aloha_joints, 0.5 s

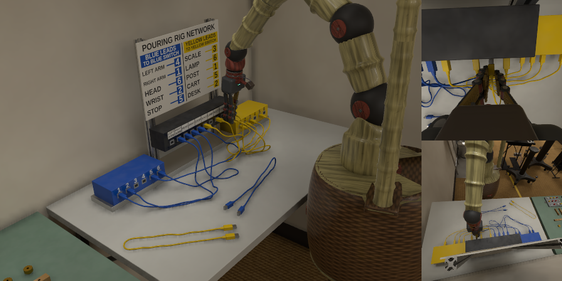R joints 29 26 23 90 3 34 -15, 597 -301 146, 13 -4 -99, -27 -96 1, 14. Torso joints 252. Base. Camera -66 1212 864, 40 -80 -44, -90 -42 -6
[0.502, 0.447, 0.395, 1.564, 0.048, 0.598, -0.269, 0.10, 0.252, 0.000, 0.000, 0.000]

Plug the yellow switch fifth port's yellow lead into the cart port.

[0.500, 0.444, 0.395, 1.566, 0.047, 0.600, -0.267, 0.06, 0.252, 0.000, 0.000, 0.000]
